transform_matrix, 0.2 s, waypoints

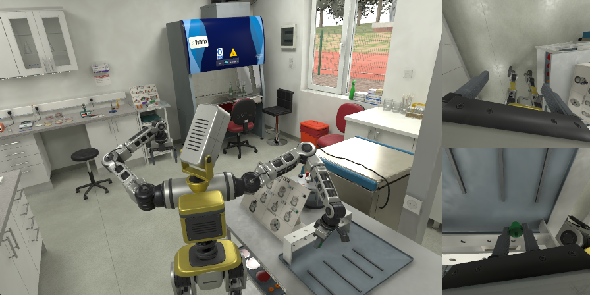R -93 -490 118, 22 16 -96, -59 81 0, 26. L 407 165 373, 0 0 -100, 0 -100 0, 110. Base. Camera -980 9 1004, 92 -10 -39, -14 -99 -7
right matrix: -0.774 -0.593 0.222 -0.093 -0.570 0.805 0.163 -0.490 -0.276 0.000 -0.961 0.118; gripper: 0.026
left matrix: 1.000 0.001 0.000 0.407 0.001 -1.000 -0.001 0.165 0.000 0.001 -1.000 0.373; gripper: 0.110
base: 0.000 0.000 0.000

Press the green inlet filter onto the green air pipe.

right matrix: -0.578 -0.797 0.173 -0.077 -0.768 0.604 0.214 -0.528 -0.275 -0.009 -0.961 0.150; gripper: 0.001
left matrix: 1.000 0.002 0.000 0.407 0.002 -1.000 -0.001 0.165 0.000 0.001 -1.000 0.373
